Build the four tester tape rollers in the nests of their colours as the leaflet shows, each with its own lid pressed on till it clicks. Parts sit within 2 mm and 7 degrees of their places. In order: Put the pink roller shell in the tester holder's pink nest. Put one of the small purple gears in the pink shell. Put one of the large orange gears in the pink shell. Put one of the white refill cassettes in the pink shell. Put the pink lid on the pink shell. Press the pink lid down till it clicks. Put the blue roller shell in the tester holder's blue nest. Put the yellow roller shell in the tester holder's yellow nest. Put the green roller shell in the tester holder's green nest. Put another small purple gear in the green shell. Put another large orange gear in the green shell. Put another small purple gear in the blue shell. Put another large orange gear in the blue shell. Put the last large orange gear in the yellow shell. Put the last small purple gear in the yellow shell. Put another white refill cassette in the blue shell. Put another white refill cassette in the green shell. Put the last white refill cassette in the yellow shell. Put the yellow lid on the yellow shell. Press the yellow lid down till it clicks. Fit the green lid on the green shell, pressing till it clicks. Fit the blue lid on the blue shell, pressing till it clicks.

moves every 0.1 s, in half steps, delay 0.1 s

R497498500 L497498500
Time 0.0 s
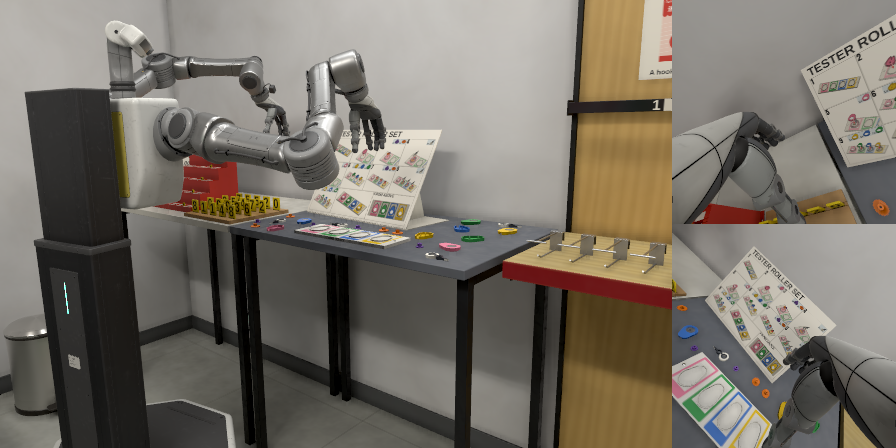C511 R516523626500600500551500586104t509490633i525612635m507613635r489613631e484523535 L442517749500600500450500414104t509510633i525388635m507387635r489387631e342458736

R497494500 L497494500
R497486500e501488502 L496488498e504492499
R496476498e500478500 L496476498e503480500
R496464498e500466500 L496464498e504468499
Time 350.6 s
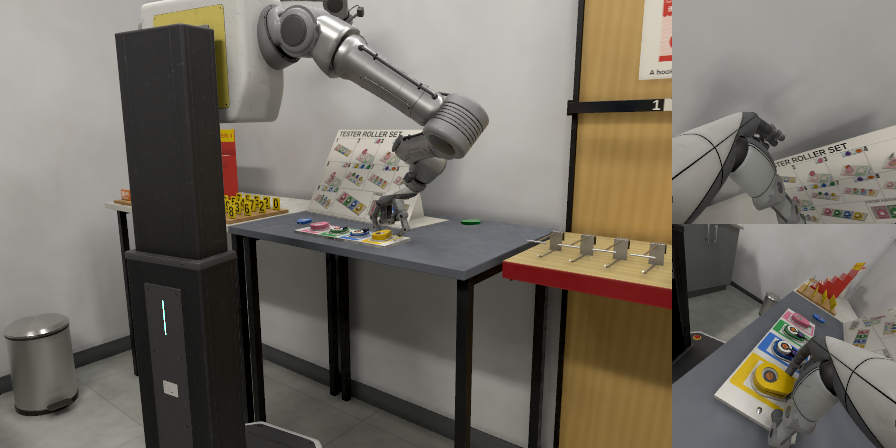C511 R533583618493599492425500566033t514517625i516586626m507547580r489543571e557508524 L516465711500600500450500414104t509510633i525388635m507387635r489387631e416405698

hold
Ri500499499
hold
hold
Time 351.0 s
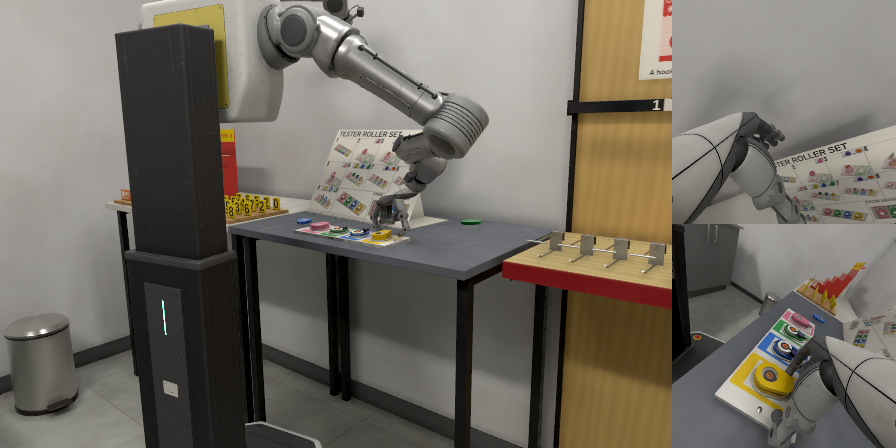C511 R533583618493599492425500566033t514517625i516586626m507547580r489543571e557508524 L516465711500600500450500414104t509510633i525388635m507387635r489387631e416405698

hold
hold
R496498501
R492496503
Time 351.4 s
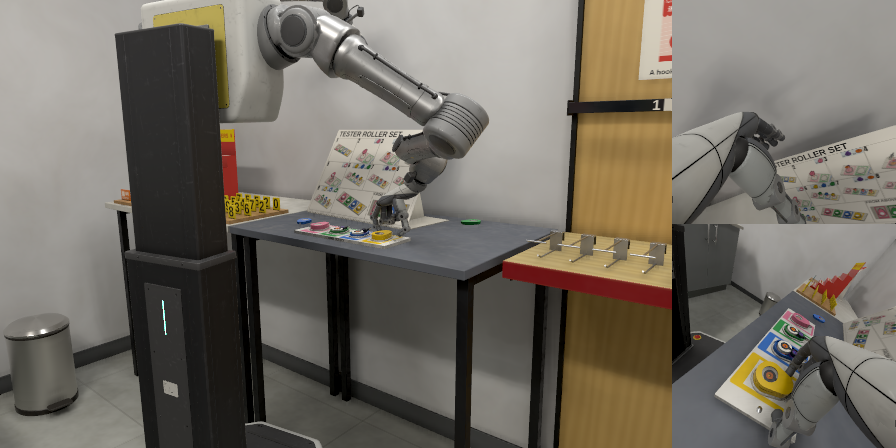C511 R533583618493599492425500566033t514517625i516585626m507547580r489543571e557508524 L516465711500600500450500414104t509510633i525388635m507387635r489387631e416405698

R491494504
hold
R496498501
hold
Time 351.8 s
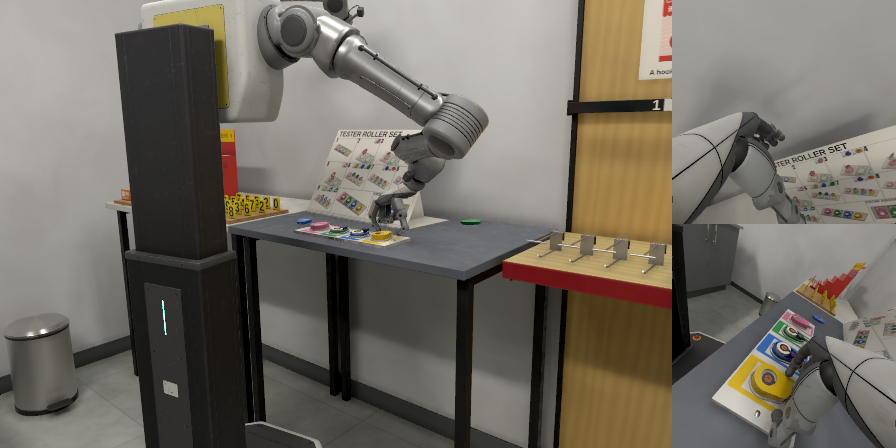C511 R532582619493599492425500566033t514517625i516585626m507547580r489543571e557508525 L516465711500600500450500414104t509510633i525388635m507387635r489387631e416405698

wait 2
R493498497
R490496497
R485496493502502499500
R481496491
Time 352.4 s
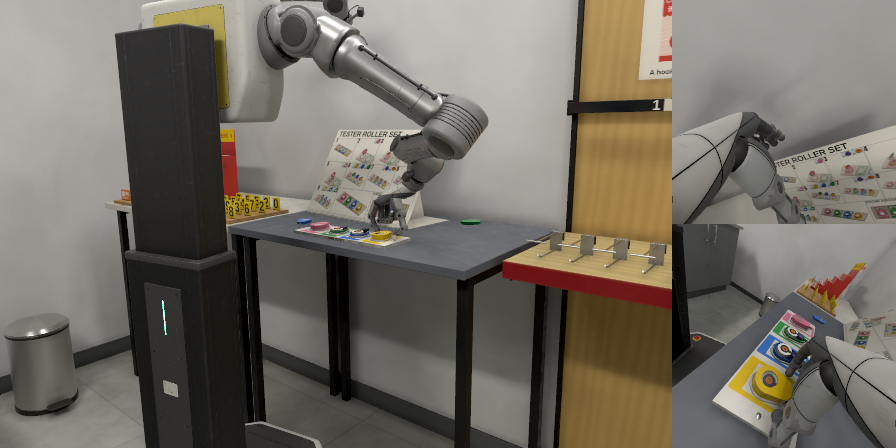C511 R531582619493599492425500566033t514517625i516585626m507547580r489543571e557508524 L516465711500600500450500414104t509510633i525388635m507387635r489387631e416405698

R479498491502502499500
R480498492502502499500
R485498493502502499500
R492498496
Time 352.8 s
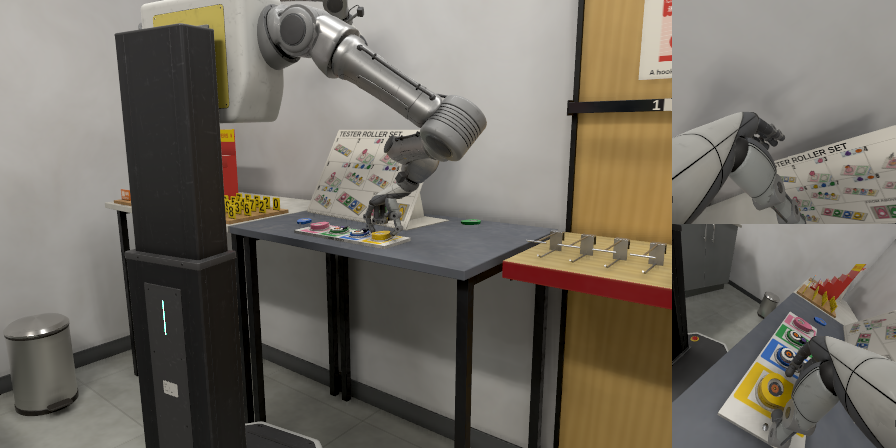C511 R527582617494600493426500567033t514517625i516585626m507547580r489543571e555509522 L516464711500600500450500414104t509510633i525388635m507387635r489387631e416405698

hold
hold
Rt501503497i501496498
Rt501504497i501495498
hold
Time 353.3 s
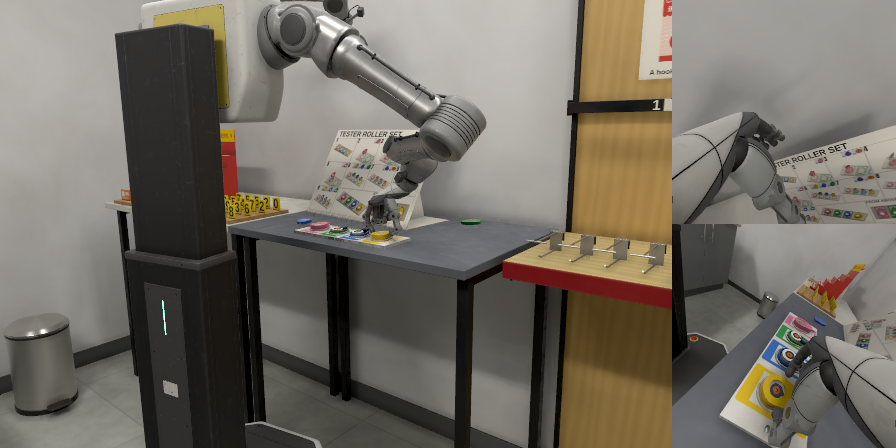C511 R527582617494600493426500568030t514518623i517582624m507547580r489543571e555509521 L516465711500600500450500414104t509510633i525388635m507387635r489387631e416405698

Ri500496500
Rt500501500i500495500
Rt500502500i500495500
Rt501503500i501495500
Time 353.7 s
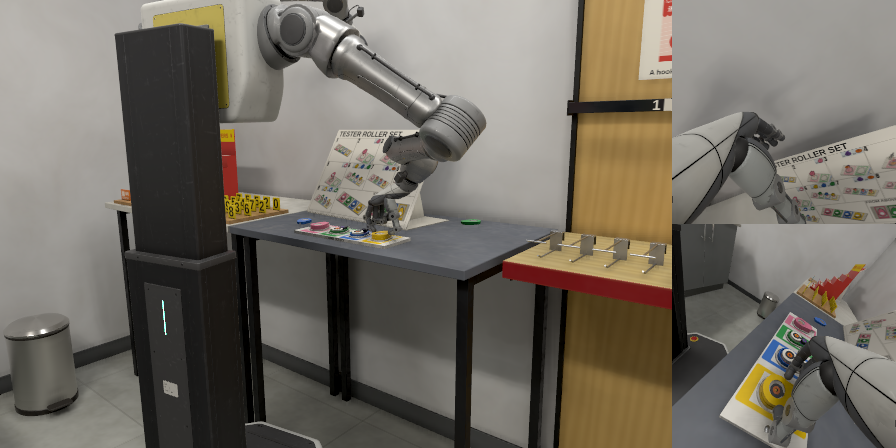C511 R527582617494600493426500568025t515521622i517577624m507547580r489543571e555509521 L516465711500600500450500414104t509510633i525388635m507387635r489387631e416405698

Rt501504500i501495500
Rt501504500i500500499
Rt500502500i500497499
Rt500504499i501494498m500500498r500500499
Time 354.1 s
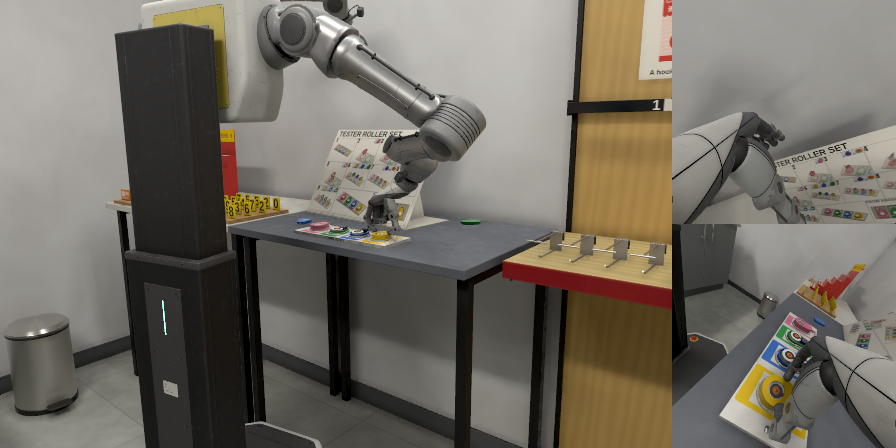C511 R527582617494600493426500568021t515524622i517575624m507547580r489543571e555509521 L516464711500600500450500414104t509510633i525388635m507387635r489387631e416405698

Rt500503499m500500497r500500497
Rt500504499i501494499m500500497
Rt500505499m500500497r500501497
Rt500506499i501493498r500501498
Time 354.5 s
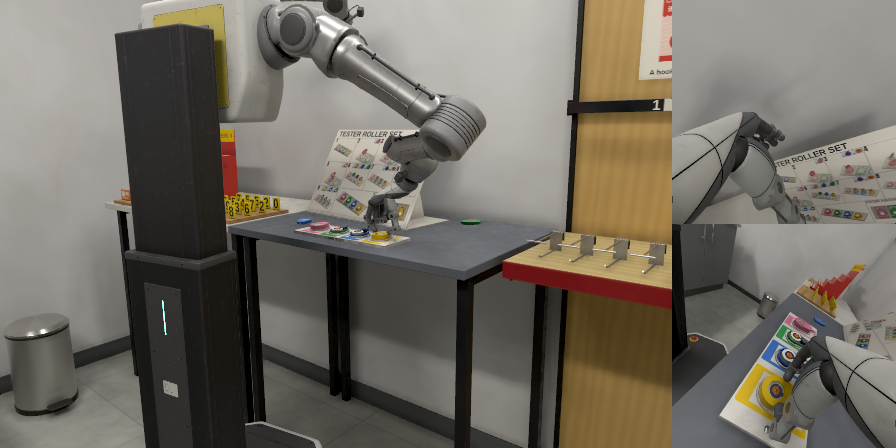C511 R527582617494600493426500568020t515523622i518573624m507547577r489544568e555509521 L516465711500600500450500414104t509510633i525388635m507387635r489387631e416405698

Rt500507499i501492498m500500497r500501498
Rt500508499i501491497r500501498
Rt500509499m500501497r500501497
R497502500t501510498i502490496
Rt501511497i502489496m500501498r500500498
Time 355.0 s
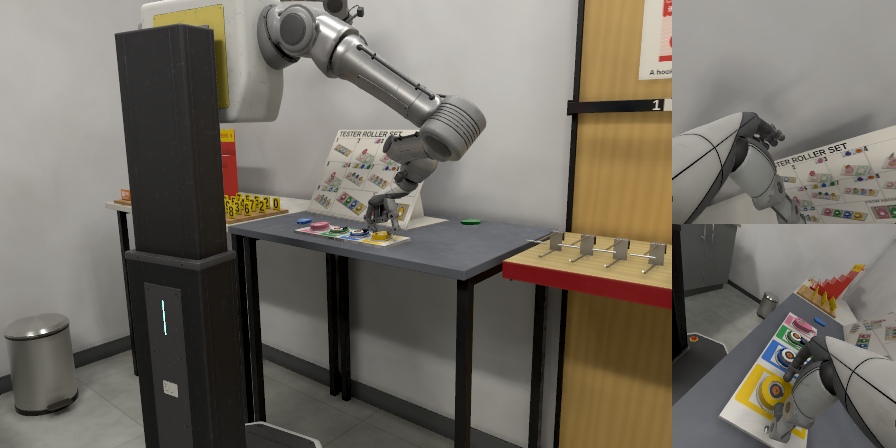C511 R527582617494600494426500568020t515524622i517573624m507547573r489545565e555509521 L516465711500600500450500414104t509510633i525388635m507387635r489387631e416405698

R498504497t501512497i502488496m500500498
R498506497t501513497i502487496m500500498r500500498
Rt501514497i502486495m500500498r500501498
Rt501514497m500501498
Rt501514497
Rt501514496r500500499
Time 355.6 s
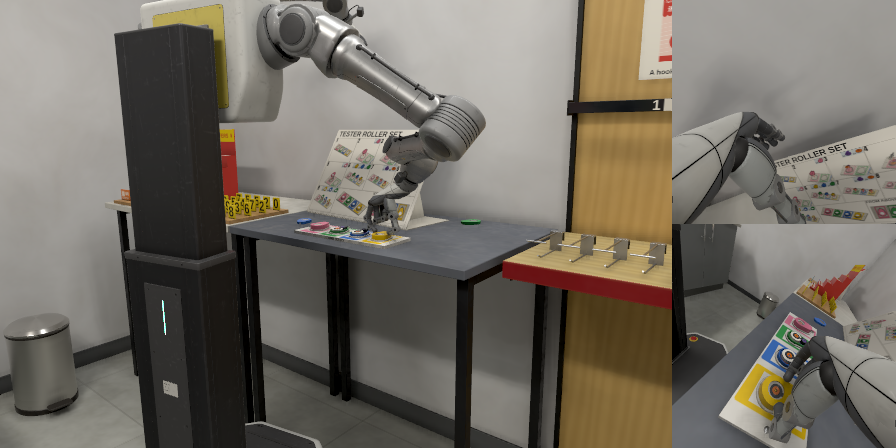C511 R527582617494600494426500567021t515524622i517573624m507548569r489546561e555509521 L516464711500600500450500414104t509510633i525388635m507387635r489387631e416405698

Rt501514496
Rt501514497
R498506497t501514497m500500499
Rt501514497
R498504497t501514497
R498500497t501514496
R498498497t501514496
R499494498t501514496
R499492498t501514497
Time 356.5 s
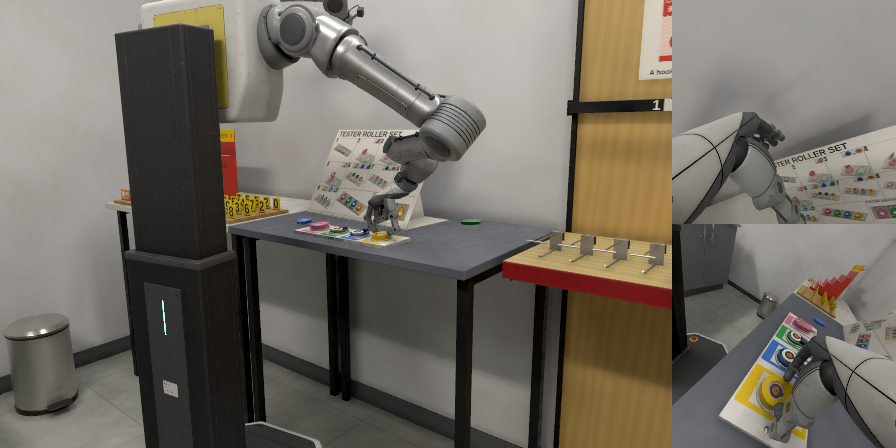C511 R527582617494600494426500568021t515524622i517573624m507549567r489546560e555509521 L516465711500600500450500414104t509510633i525388635m507387635r489387631e416405698

Rt501514497
R496496498t501513497
Rt501513496
R497498500t501513496
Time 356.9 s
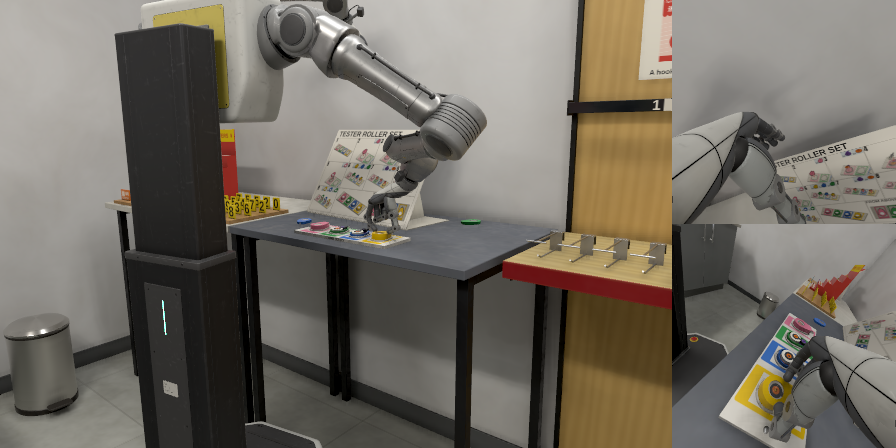C511 R527581617494600494426500568021t515524623i517573624m507549567r489546560e555509521 L516464711500600500450500414104t509510633i525388635m507387635r489387631e416405698

Rt501513496
Rt501513497
Rt501513497
Rt501513497
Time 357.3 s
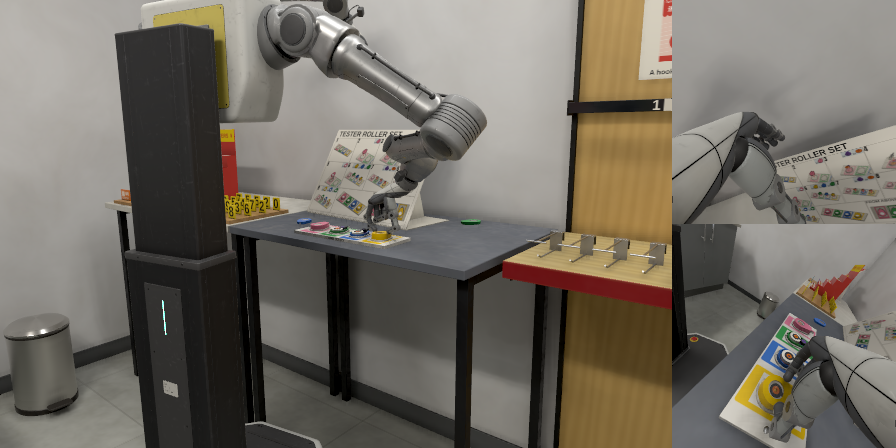C511 R527581617494600493426500568021t515524622i517574624m507549567r489546560e555509521 L516464711500600500450500414104t509510633i525388635m507387635r489387631e416405698

R498498501t501513496
R498500501t501513496
R498502501t501513496
R499504498t501513497
